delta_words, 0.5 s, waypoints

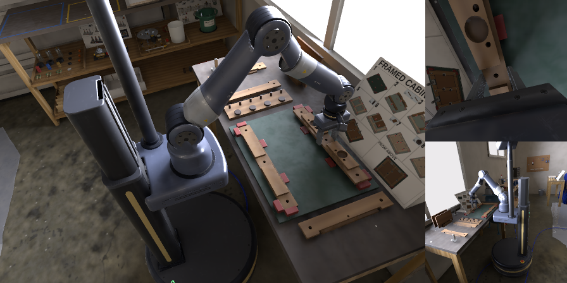R 341 803 703, 1 100 -3, -95 0 -31, 50. Base. Camera 846, -8 74 67, 99 10 0

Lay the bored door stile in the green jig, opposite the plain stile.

R left 2 away 2 cw 1 close 10 B500500500
